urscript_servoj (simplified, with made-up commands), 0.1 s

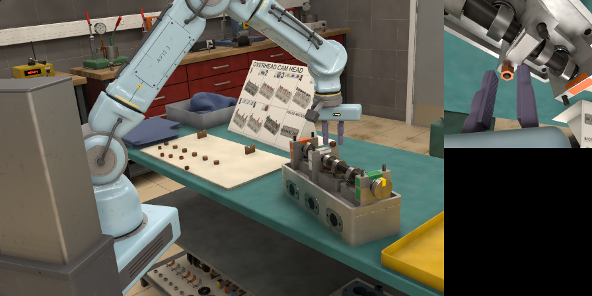R joints 46 37 -6 92 -11 59 -71, 412 -424 169, 1 0 -100, 0 100 0, 23. Torso joints 505. Base. Camera -688 -627 535, 87 39 -32, 38 -92 -9
servoj([0.8097, 0.6516, -0.1063, 1.6087, -0.1871, 1.0324, -1.2319])
rq_move(172)
set_torso([0.505])
set_base([0.000, 0.000, 0.0000])

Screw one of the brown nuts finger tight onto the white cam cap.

servoj([0.9034, 0.6457, 0.0219, 1.6158, -0.2866, 1.0294, -1.6277])
set_base([0.000, 0.000, 0.0004])
